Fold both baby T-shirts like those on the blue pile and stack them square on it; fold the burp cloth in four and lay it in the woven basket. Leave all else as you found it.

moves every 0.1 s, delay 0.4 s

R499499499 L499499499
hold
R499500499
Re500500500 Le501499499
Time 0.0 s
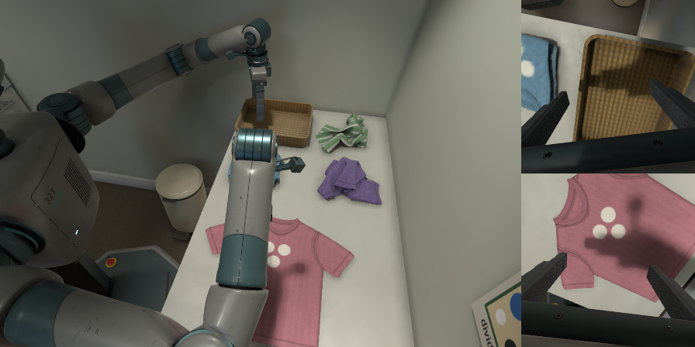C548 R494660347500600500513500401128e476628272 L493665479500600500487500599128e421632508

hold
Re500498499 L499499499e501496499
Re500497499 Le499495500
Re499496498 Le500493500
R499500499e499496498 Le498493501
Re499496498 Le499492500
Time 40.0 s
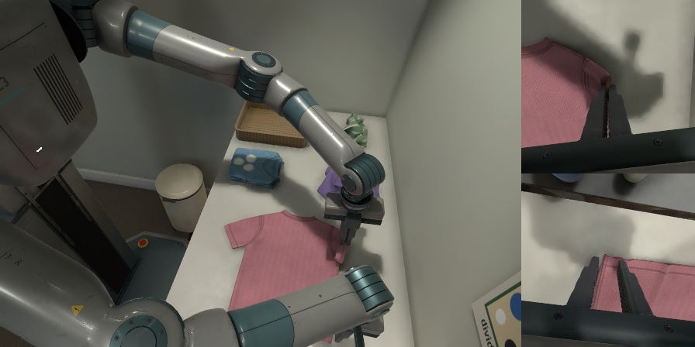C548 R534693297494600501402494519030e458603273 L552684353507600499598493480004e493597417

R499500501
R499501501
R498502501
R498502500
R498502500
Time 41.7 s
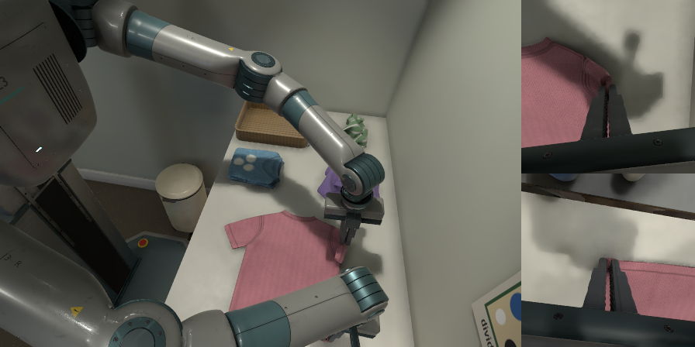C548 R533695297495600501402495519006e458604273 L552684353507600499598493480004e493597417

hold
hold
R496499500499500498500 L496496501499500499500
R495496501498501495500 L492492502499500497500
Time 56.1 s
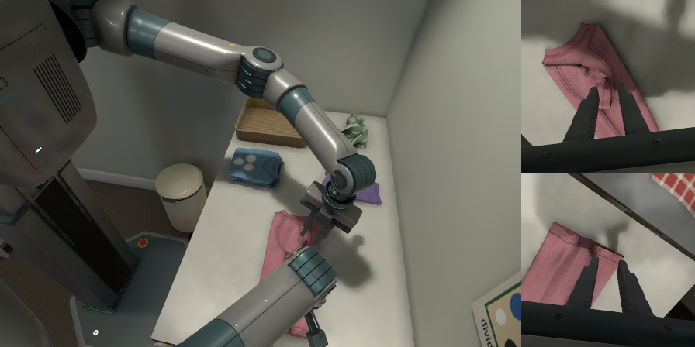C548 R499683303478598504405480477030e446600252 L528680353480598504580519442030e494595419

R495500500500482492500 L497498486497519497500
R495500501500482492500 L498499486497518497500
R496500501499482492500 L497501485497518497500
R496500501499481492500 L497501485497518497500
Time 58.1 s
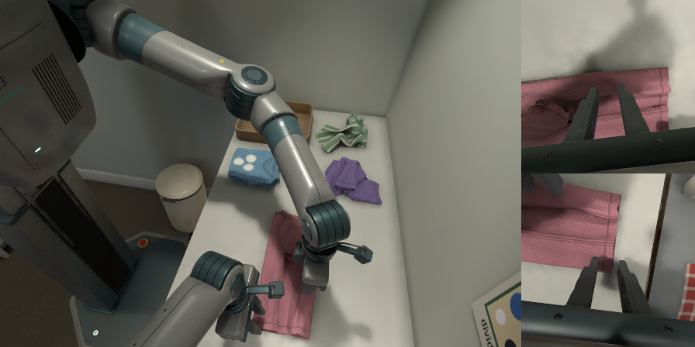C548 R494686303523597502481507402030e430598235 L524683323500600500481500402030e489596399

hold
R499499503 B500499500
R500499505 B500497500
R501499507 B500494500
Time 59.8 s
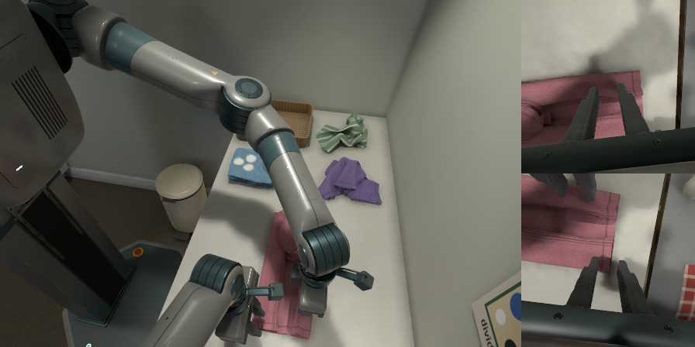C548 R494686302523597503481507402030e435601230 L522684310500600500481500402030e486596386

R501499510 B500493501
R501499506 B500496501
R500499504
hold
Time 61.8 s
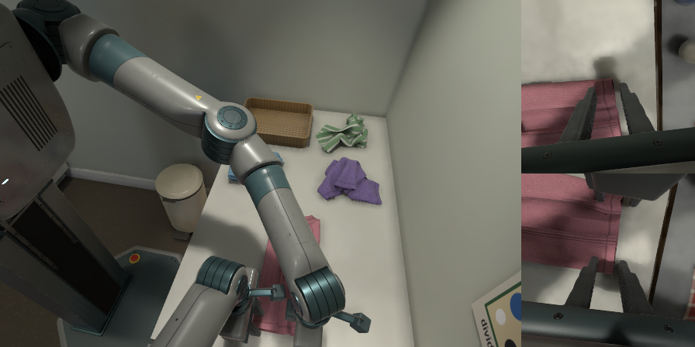C548 R494691303520598503481507402032e438605230 L519690299501600505480505402037e478600367

hold
hold
R499499502 L498498502
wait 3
L499499501
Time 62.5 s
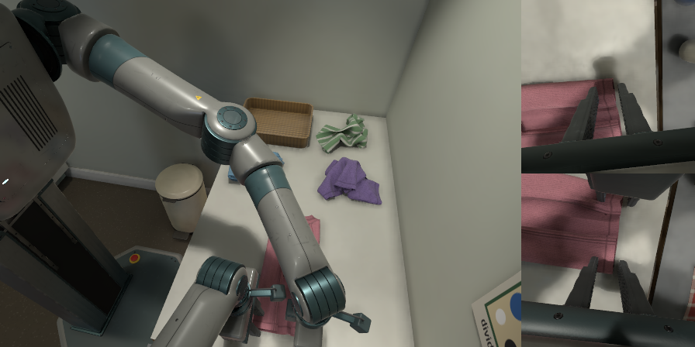C548 R494691303521598503481507402032e438605230 L519690299501600505480505402032e478600367

R500501501 L499502501
R501504501 L499504501
R501506501 L499506502
R501506501 L500506502
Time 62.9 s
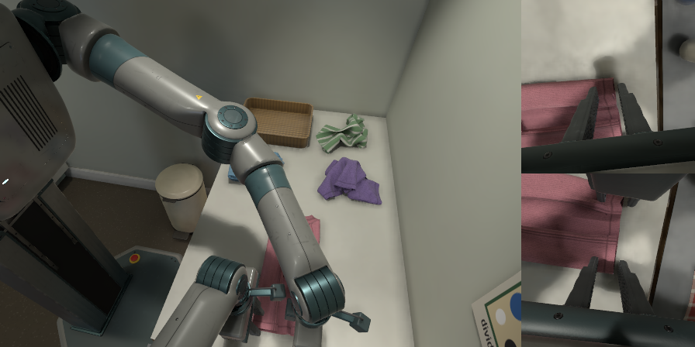C548 R494691304521598503481507402032e438605230 L519690299501600505480505402032e479600368

R501505501 L500505502
R501503501 L499503501
R500502501 L499502501
R500502501 L499503501
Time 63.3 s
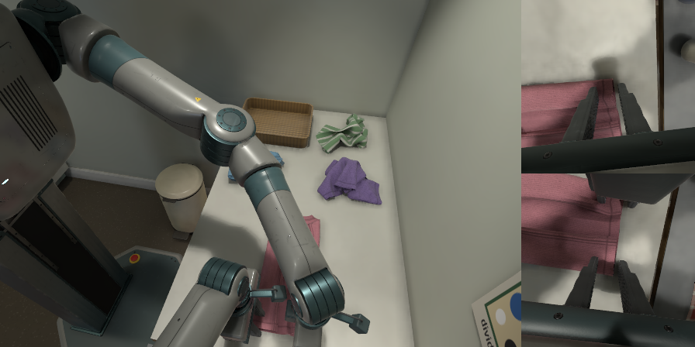C548 R494693304520598503481507402032e439606230 L519692299501600505480505402032e478600367

R500503501 L499503502
R500503501500500500493 L499502502500500500494
R500502502 L499502503
R500502502499500501494 L499502503500500500493
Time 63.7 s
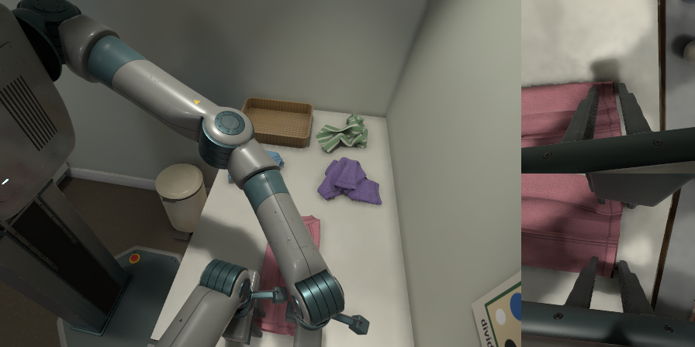C548 R494694304521598503481507402032e438606231 L519694299501600505480505402032e477601366

R500502503 L499502504
R500502504499500500492 L499502505499500500492
R500502504 L500502506
R500502504500500500496 L500502505499500500496
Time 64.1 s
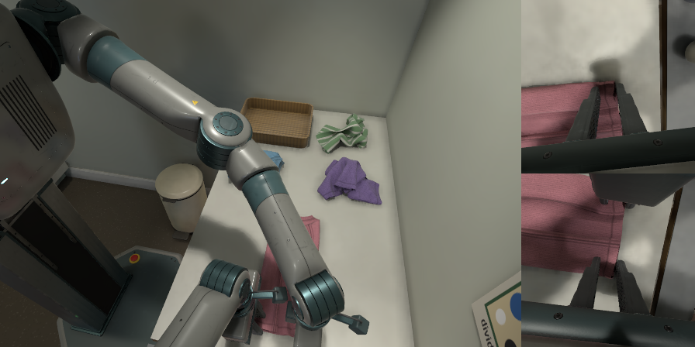C548 R495694304521598504481508402019e438607231 L520694299501600506480506402019e476602365

R500502504 L500502506
R500502504 L500502506
R500502505500500500495 L500502507500500500495
R500502505 L500502507
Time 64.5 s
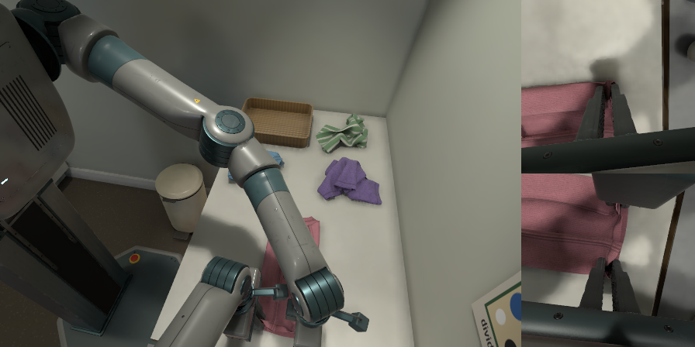C548 R495694305521598503481507402006e439607232 L520694300501600505480505402006e477602367

hold
hold
hold
R499497504499500501500 L499497504
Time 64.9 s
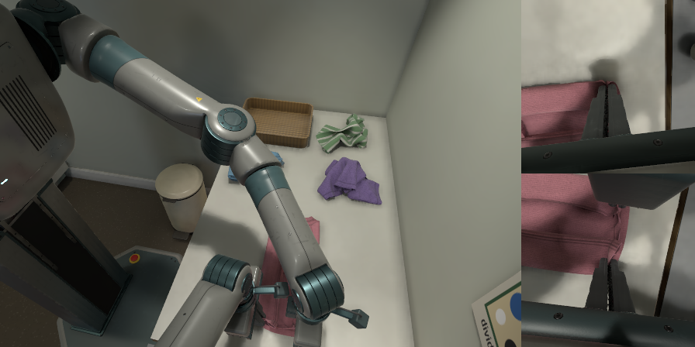C548 R495694306520598503481507402003e440607233 L520694301501600505480505402003e478602369

R500491507498500501500 L499491507
R502482512497500501500 L500482510499500500500
R503474515497500502500 L501475512498500500500
R503471517496500502500 L501471515497500501500
R503470519496500502500 L500471518497500501500
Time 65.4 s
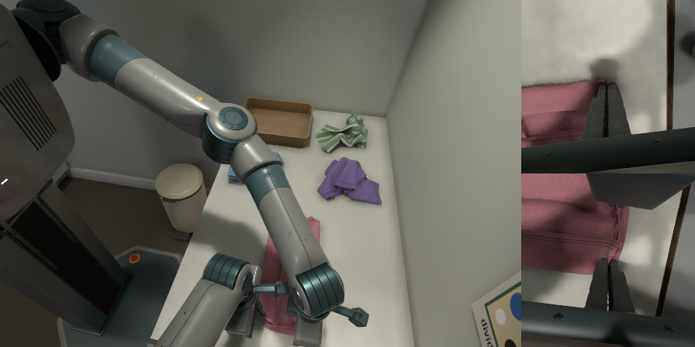C548 R495694307520598503481507402003e440607234 L520694302501600505480505402003e479602370

R503473522495501502500 L502472522497500501500
R504475525495501501500 L503474525496500501500
R503477527495501501500 L503476527495500502500
R503478528495500501500 L504478529495500502500e510490539
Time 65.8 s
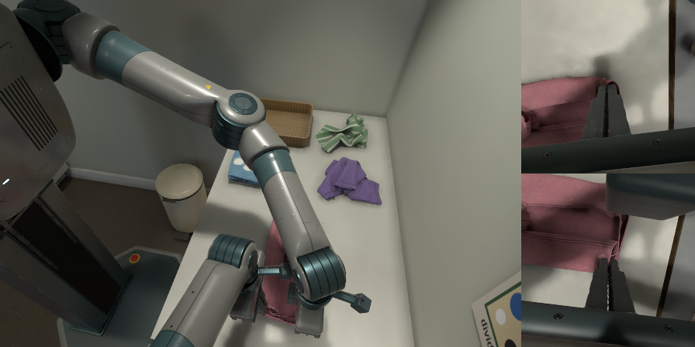C548 R497686311518598500481503402003e446603238 L520686305501600503480503402003e484598379

R504481529495500501500 L505481530495500502500e508491538
R505484530495500501500 L506484531495500502500
R505487531495501501500 L506487531495500502500
R505488530494501501500 L507489531495500501500
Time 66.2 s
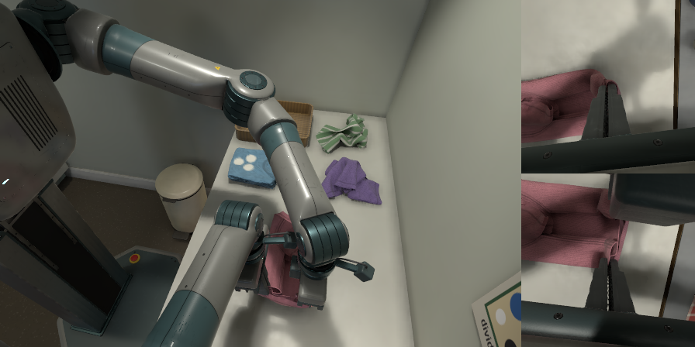C548 R498677320517598494480497402003e453598247 L522677314501600498480498402003e489594393

R506489530494501501500 L506490532494500501500
R506490530494500501500 L506492531494500501500
R505493525 L505493526495500501500
R503496519497500500500 L503496519497500501500
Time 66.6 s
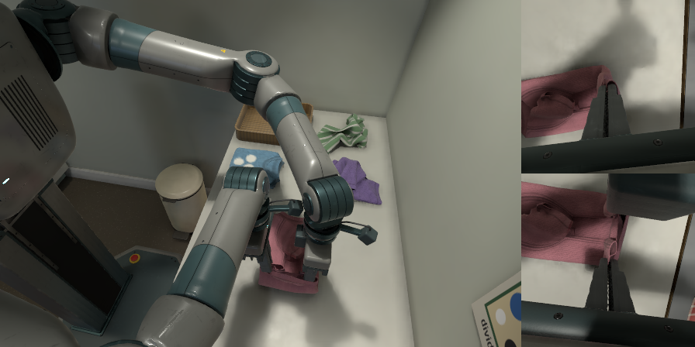C548 R500671330515598488480491402003e460595260 L524671325499600492480492402003e491591408

R501498509 L501498510
hold
R499499499
hold
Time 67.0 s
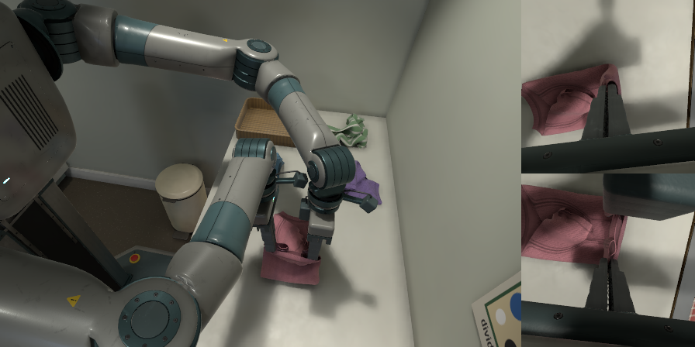C548 R502668341513597481480484403003e465592275 L527668336498599485480485403003e491591422

hold
hold
hold
hold
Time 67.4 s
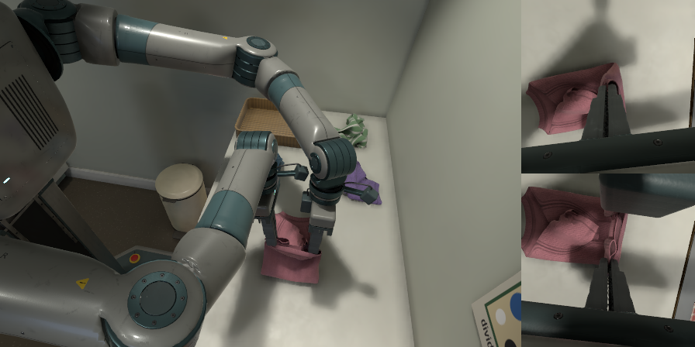C548 R503668344513597479479482404003e465592278 L527668338497599484480483403003e491591425

R498499498 L498499498
hold
hold
hold
L499499500
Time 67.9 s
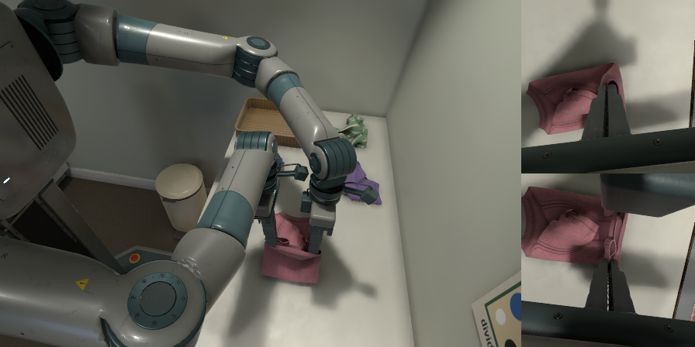C548 R503668344513597480479483404003e465592278 L527668339497599484480484403003e491591425

hold
R500500503499500500500 L500500503499500500500
R501501509 L501502509
R503503518498500500500 L502504517498500501500
R504506526497500500500 L504506525497500501500e496503521
R505508530497500500500 L504508529497500501500
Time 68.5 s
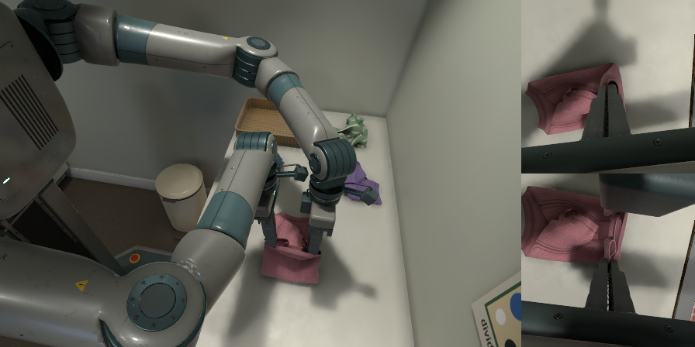C548 R503668343513597480479483404003e465592278 L527668338497599484480484403003e491591425

R505511529497500500500 L504510530497500500500
R504512527498500500500 L504512528
R503514524498500500500 L504513527498500500500
R503515522 L504515526
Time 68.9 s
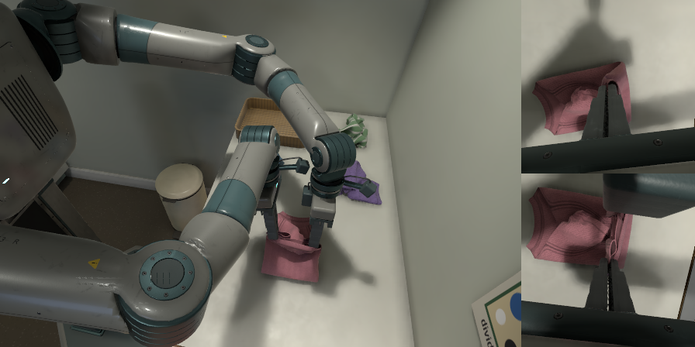C548 R504670350513596477479480404003e466592285 L529670345496598481481481404002e490592430

R504518521499500499500 L504518525499499500500
R505521521499500499500 L503521523499499500500
R504524521 L503523522499500500500
R502523519 L502521518
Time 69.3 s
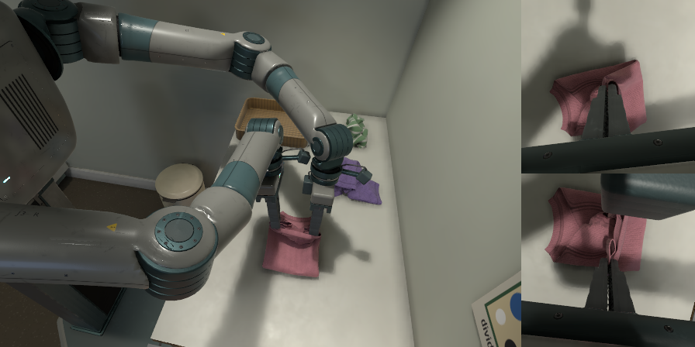C548 R506675360512596474479477405003e466594299 L530675355496598479480478404002e487595439

R500519514 L501519514
R499513508500500500500 L501512509
L500506504
R499501500
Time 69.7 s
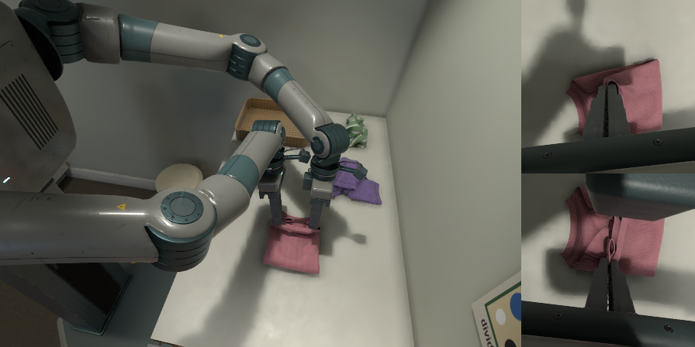C548 R508683368512595473479475405003e464598311 L532683364495597477481477405002e484598445

hold
hold
hold
hold
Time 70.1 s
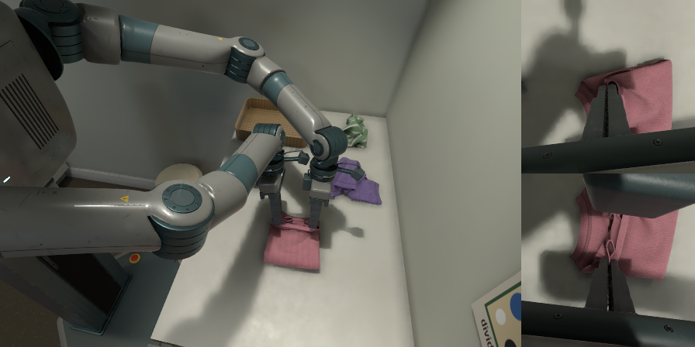C548 R508688371512595473479475405003e462601317 L533687367495597477481477405002e483601446

hold
R499501501 L499502500
R499504502 L499505501
R499506504 L499507502
R499507504500500499514 L500507503500500500514
R499505504500500499504 L500504503500500500505
R499502504 L500502503
R500499504501500500507 L500499503501500500508
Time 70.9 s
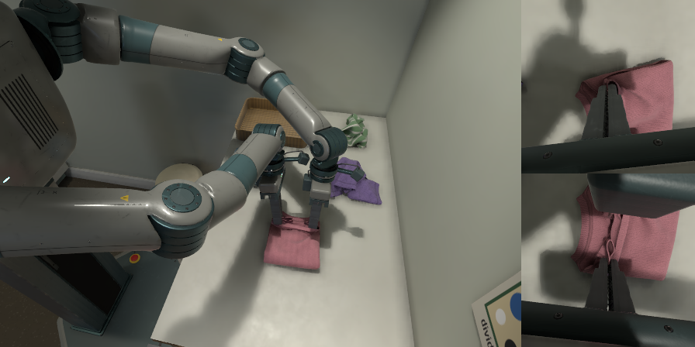C548 R508689372512595473479475405003e461602318 L533688367495597477481477405002e483602446

R500498504502500500515 L499499504501500499515
R500498503 L499498504502500499500
R500498503502500499505 L500499505502500499504e503496498
R500497504503500499500 L500497504503500500500
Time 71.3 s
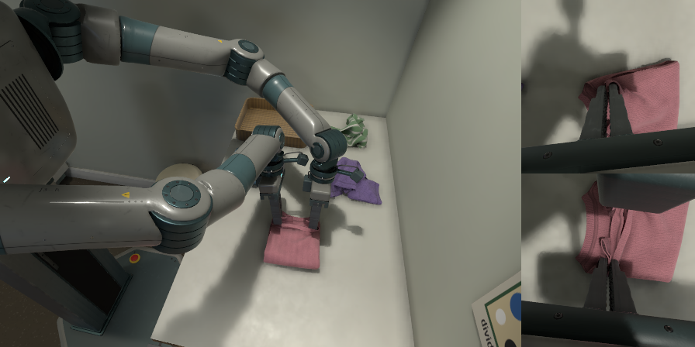C548 R509691374512595472479475405005e460603320 L533690369495597477481477405005e482603446

R500496503503500499503 L501495504503500500504
R500492504503499499500 L500491503503500499500
R499489504503499499504 L500489504503500499503
R499484504503500499500e502497495 L500485504503500499500
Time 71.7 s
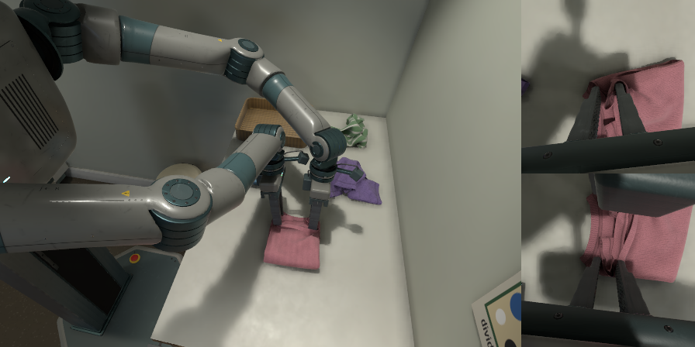C548 R509691375512596474479477405025e460603321 L533690370496598479480479404024e482602447

R500482503503500500500 L501482504503500499503
R500482502503500500500 L501481502503500499500
R500484501503500500500 L500483501503500500500
R499489501
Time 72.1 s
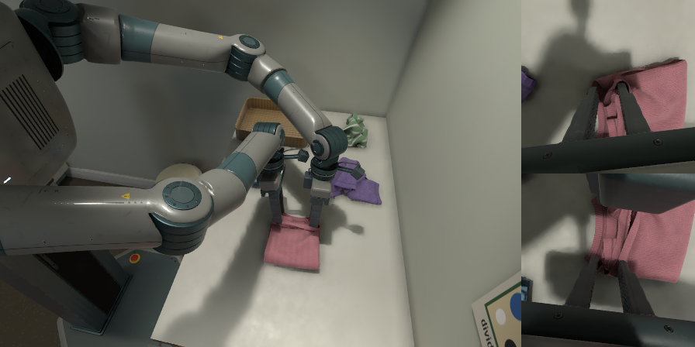C548 R509689377514597478479481404032e461602319 L534688372497598482480482404031e483599447

R499494500501500500505 L499494500
hold
R499499499500500499497
hold
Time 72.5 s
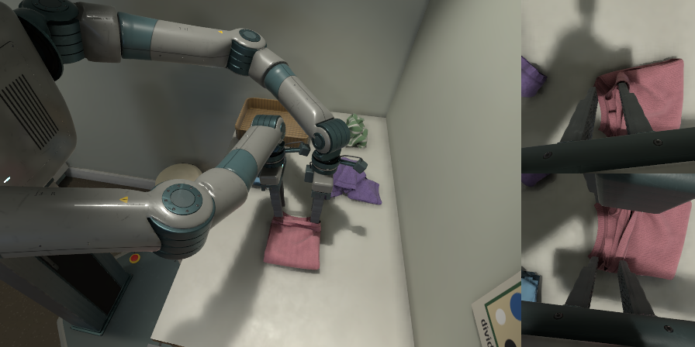C548 R510683378514597482479485403032e463600316 L535682373498599486480486403034e484596448

hold
hold
hold
L499499499
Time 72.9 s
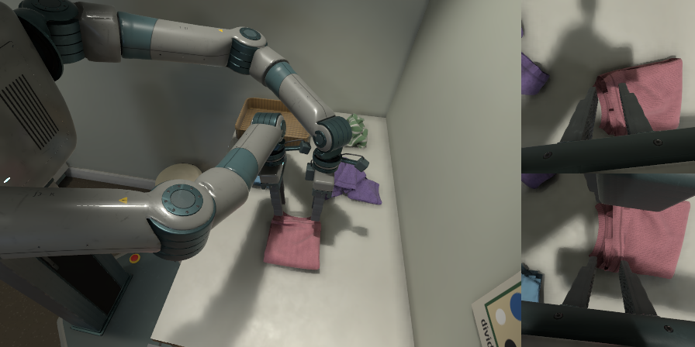C548 R510681379514597482479485403034e463599315 L535681374497599487480486403034e484595447

R498499498 L499499498 B500501500
R498499496 L498499496 B500503500
R498499494 L498499494 B500505500
R497499492 L497499493 B500507500
R496499491 L497499491 B500508500
R496498488 L496498488 B500510500
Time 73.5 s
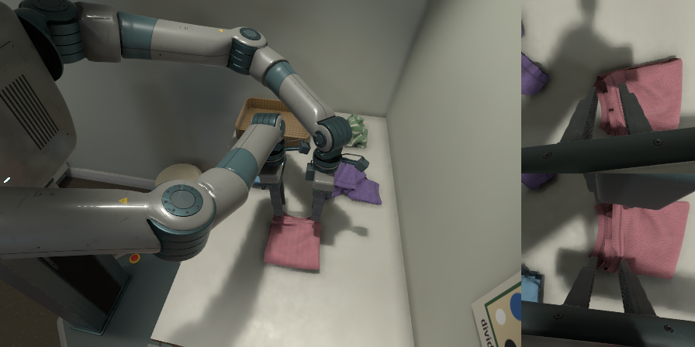C548 R510682378514597482479486403034e463599315 L535681373497599487480486403034e485595447

R496498486 L496498486 B500511500
R496499484 L496498485 B500513500
R495499484 L496499483 B500514500
R495499482 L495499482 B500515500
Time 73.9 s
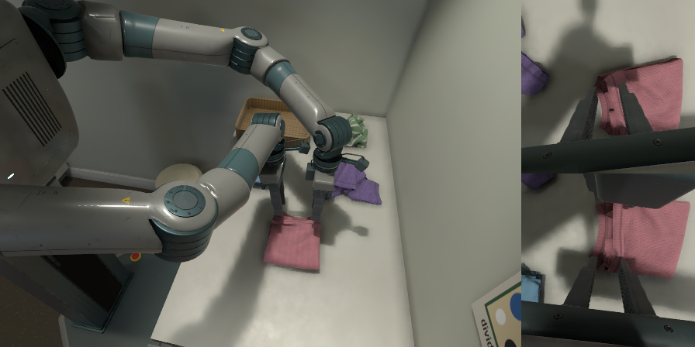C548 R510682379515597482479486403034e464599315 L535681374497599487480486403034e486595448

R495499482 L495499482 B500515500
R495499480500500501500 L495499481 B500516500
R495499480 L495499480 B500516500
R495499480 L495499481 B500516500
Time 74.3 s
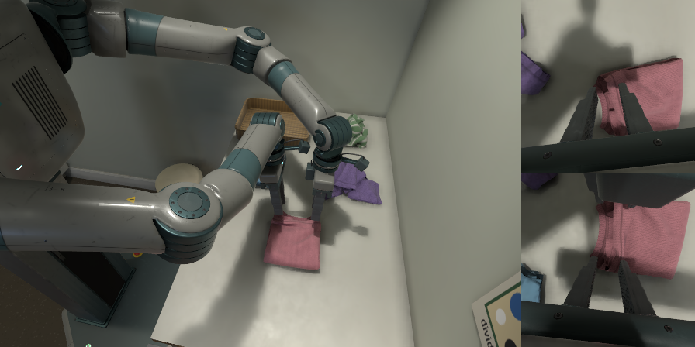C548 R510681379515597482479486403034e466599314 L535681374497599487480486403034e488596450

R495499482 L494499481 B500515500
R495499482 L495498482 B500515500
R495499483e498504484 L495498482e503499484 B500514500
R495499483 L496498484 B500513500
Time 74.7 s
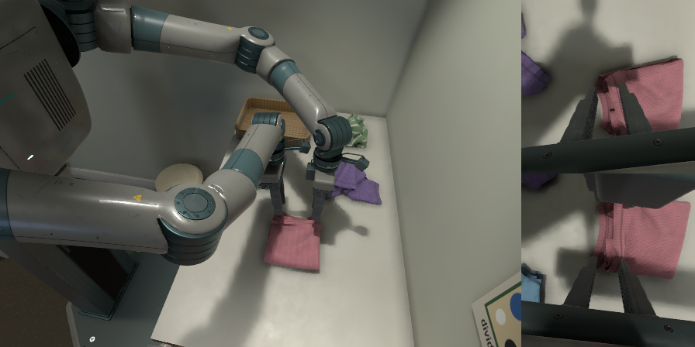C548 R510681379514597482479486403034e468599313 L535681374497599487480487403034e490597452

R496499485 L496499486 B500512500
R496499487 L496499487 B500510500
R497499489 L496499489 B500509500
R497499490 L497499491 B500507500
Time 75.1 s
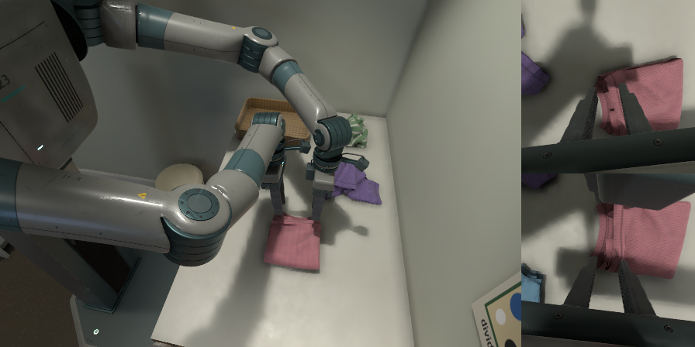C548 R510681379514597482479486403034e469599313 L535681374497599487480486403034e492597454

R497499493 L497499493 B500505499
R498499496 L498499495 B500503500
R498499497
hold
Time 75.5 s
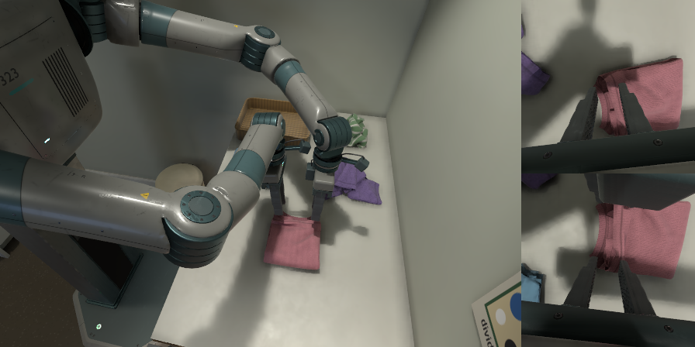C548 R510681379514597482479486403034e470600313 L535681374497599487480486403034e494597455

hold
hold
hold
R499503499500500500503 L498502499499500500505
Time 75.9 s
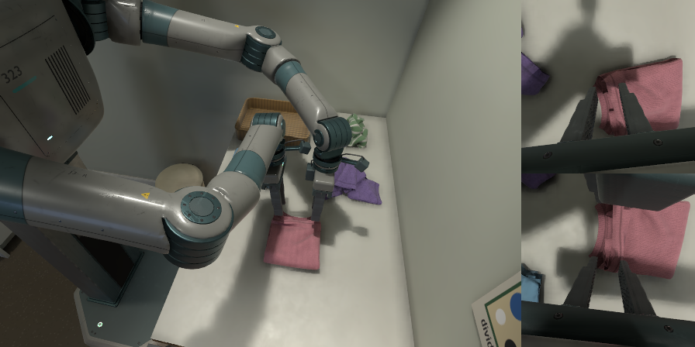C548 R510682378514597482479485403034e470600312 L535681374497599487480486403034e494597455

R499507497499500501507 L496506497499500500507
R499511497499500502500 L495511496498500500500
R499513497499500502504 L495513495498500500504
R499515496499500502500 L495515495498500500500
R499515495498501502503 L495516494497500500503
